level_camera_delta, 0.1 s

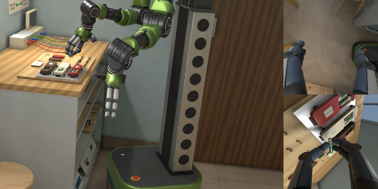R -302 522 2019, -46 79 -40, -31 -57 -77, 5, tips 0 -11 145, 12 10 147, -12 10 146. L -66 566 1441, -8 99 -10, -13 9 99, 126, tips 0 75 145, 12 -74 147, -12 -74 147. Base. Camera 1413, 3 33 94, 100 -10 0

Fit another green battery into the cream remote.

R494499467486524476495t500508497i500492497m500494498 L500500500 B500500500
